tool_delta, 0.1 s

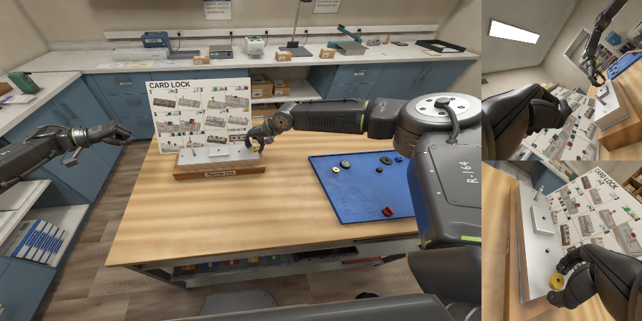R 55 459 478, 1 100 0, -78 1 63, 36, tips 12 15 104, 20 64 105, 6 64 105, -9 34 56, -18 33 50. L -365 382 434, 59 73 34, -67 68 -30, 0, tips 29 -54 85, 17 -35 54, 4 -34 54, -8 -32 49, -19 -32 46. Base. Head -5 48. Camera 552, 0 75 67, 100 0 0

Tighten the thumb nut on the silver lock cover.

R500500500500500500494t500505500i500495500m500495500r500500500l500500499 L500500500t500499500i500500500m500500500r500500501l500501500 B500500500
